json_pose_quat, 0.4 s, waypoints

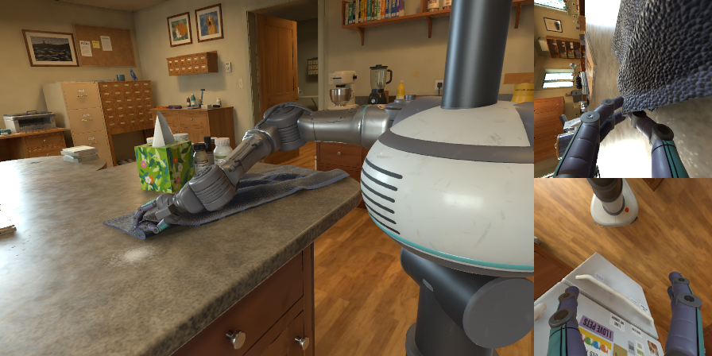R 270 55 1098, 0 0 -100, 0 100 0, 83, tips 0 -50 96, 8 49 97, -8 49 97. L -460 268 952, -84 32 -43, 40 -16 -90, 0, tips 0 7 98, 8 -4 99, -8 -1 97. Camera -282 -329 1197, 11 95 -28, 99 -13 -5
{"right": {"position": [0.270, 0.055, 1.098], "rotation": [0.000, -0.001, 1.000, 0.000], "gripper": 0.083, "thumb": [0.000, -0.050, 0.096], "index": [0.008, 0.049, 0.097], "middle": [-0.008, 0.049, 0.097]}, "left": {"position": [-0.460, 0.268, 0.952], "rotation": [0.439, -0.697, -0.479, 0.304], "gripper": 0.000, "thumb": [0.000, 0.007, 0.098], "index": [0.008, -0.004, 0.099], "middle": [-0.008, -0.001, 0.097]}}

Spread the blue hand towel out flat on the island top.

{"left": {"position": [-0.456, 0.268, 0.973], "rotation": [0.388, -0.713, -0.490, 0.319], "thumb": [0.000, -0.017, 0.082], "index": [0.008, 0.018, 0.086], "middle": [-0.008, 0.014, 0.087]}}
